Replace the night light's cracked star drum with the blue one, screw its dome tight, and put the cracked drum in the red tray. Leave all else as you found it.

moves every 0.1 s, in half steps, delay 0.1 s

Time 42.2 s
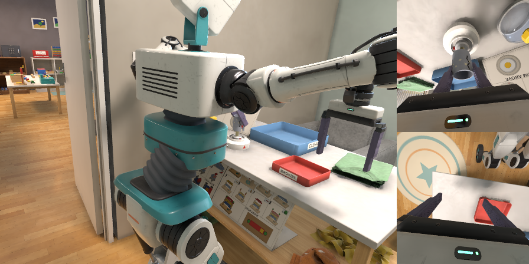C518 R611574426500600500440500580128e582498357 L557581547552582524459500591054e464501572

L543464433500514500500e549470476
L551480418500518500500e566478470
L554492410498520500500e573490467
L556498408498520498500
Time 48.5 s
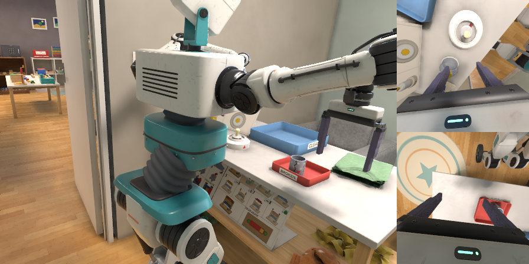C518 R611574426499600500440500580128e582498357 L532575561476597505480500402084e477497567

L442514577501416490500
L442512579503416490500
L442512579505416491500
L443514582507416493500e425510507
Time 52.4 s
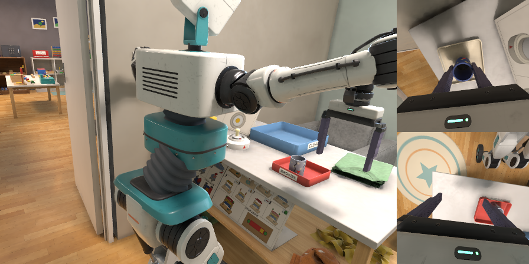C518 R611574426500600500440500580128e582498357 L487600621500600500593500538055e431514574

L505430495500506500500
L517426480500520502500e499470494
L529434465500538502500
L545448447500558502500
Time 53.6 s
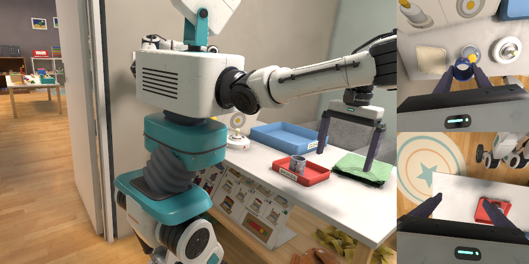C518 R611574426500600500440500580128e582498357 L517570585499600501559501419055e442501573

L566506422498582500500
L566512422498582498500
L568516422498582498500e567500494
L566518424498580500500e572498489
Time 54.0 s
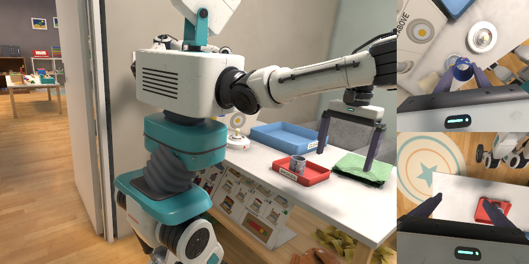C518 R611574426500600500440500580128e582498357 L532572568500600500499500400055e456500573

L566518424500580500500
L561516429500574498500
L554512438498566498500
L538508456498546500500
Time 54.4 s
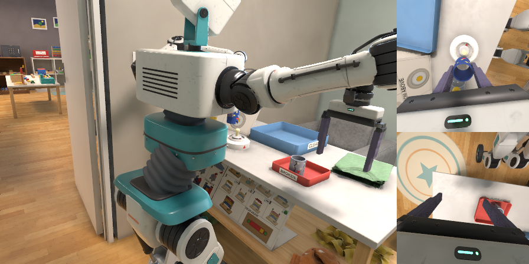C518 R611574426500600500440500580128e582498357 L545575553499600501448500414055e473501570

L521506474500526500500
L509504489500512498500
L502500496498506498500
L500498498
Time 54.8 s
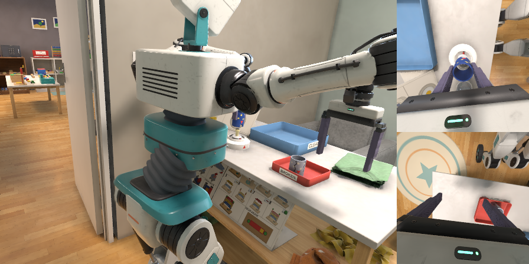C518 R611574426500600500440500580128e582498357 L551577547500600500428500430055e480502568

L500500500500500500500
hold
L500500500
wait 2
L500508500
L502522500500498500500
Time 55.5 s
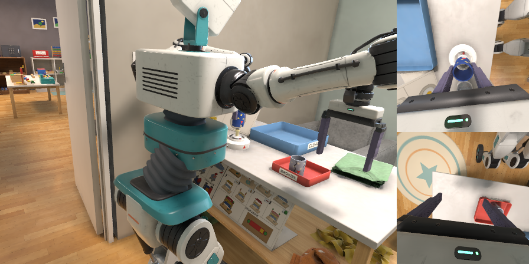C518 R611574426500600500440500580128e582498357 L551577546500600500428500431055e479502568

L502540500
L500550500500498500500
L500550500
L500544500e506512501
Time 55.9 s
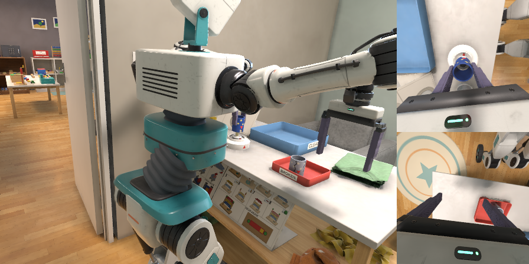C518 R611574426500600500440500580128e582498357 L551585546500600500429500430055e480506568

L500534500e506508499
L500524500
L500516500
L500508500
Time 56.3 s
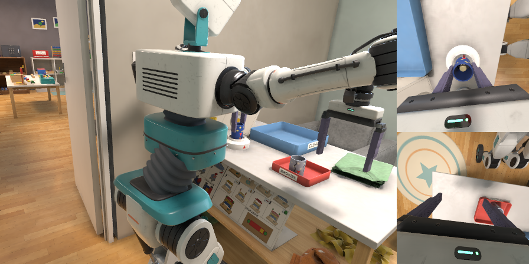C518 R611574426500600500440500580128e582498357 L551593546500600500429500430055e481509568

hold
L500500500
hold
hold
L500500500500500500517
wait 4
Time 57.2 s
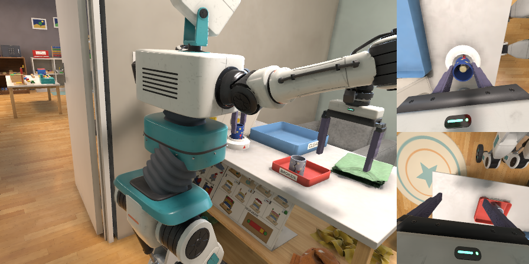C518 R611574426500600500440500580128e582498357 L551594546500600500429500430055e482510569

hold
L500494500
L500480500
L498460504500494500500
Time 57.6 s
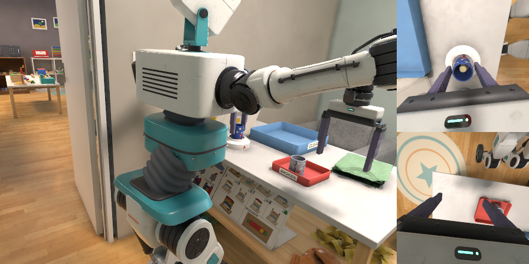C518 R611574426500600500440500580128e582498357 L551593546500600500429500430072e482509569

L491442511500484500500
L479438526500468500500
L464448544500446500500
L452466561500426502500
